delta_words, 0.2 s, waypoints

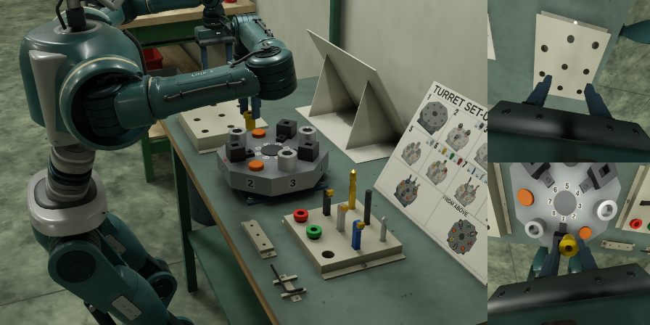R -9 588 1356, 0 100 -1, 65 -1 -76, 33. L -101 586 1692, 0 100 0, -95 0 -33, 61. Base. Camera 798, -2 47 88, 100 4 0

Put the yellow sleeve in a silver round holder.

R left 23 down 6 away 53 tipaway 1 ccw 15 close 10 L right 0 tipaway 0 B500500500
